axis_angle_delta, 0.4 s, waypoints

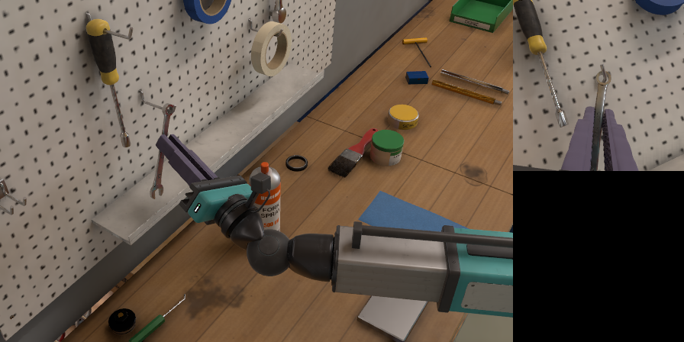R 890 244 1260, 94 -21 26, -7 -88 -48, 12. Camera 290 807 1890, 45 -61 -65, -82 -58 -2

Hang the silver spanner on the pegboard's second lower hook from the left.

position: 0.3 -1.7 -0.7; rotation: -0.97 -0.19 0.13 17.7; gripper: 0.0
